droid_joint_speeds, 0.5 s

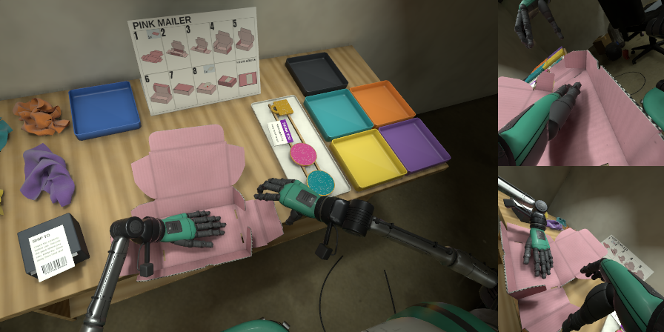R joints 5 71 -18 135 47 -35 20, 429 -160 937, 28 20 -94, 76 55 35, 93, tips 15 -8 124, 21 101 126, 4 101 125, -13 101 122, -28 101 104. L joints 33 26 -37 81 80 -73 -68, 457 59 772, -5 -18 -98, 0 98 -18, 30, tips 55 -104 74, 27 -143 97, 4 -154 102, -18 -146 97, -40 -122 86. Torso joints 273. Base. Camera 182 103 1654, 45 -29 -84, -35 -93 13

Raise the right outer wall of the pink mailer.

[-0.05, -0.22, 0.14, -0.13, 0.29, -0.16, -0.46, 0.02, 0.000, 0.000, 0.000, 0.000, 0.000, 0.000, 0.000, 0.000, 0.000, 0.000, 0.000, 0.000, 0.000, 0.000, 0.000, 0.00, 0.00, 0.00, 0.00, 0.00, 0.00, 0.00, 0.85, 0.000, 0.000, 0.000, 0.000, 0.000, 0.000, 0.000, -0.002, -0.002, 0.001, -0.001, -0.002, 0.000, 0.000, 0.000, -0.001, 0.000, 0.000, 0.000]
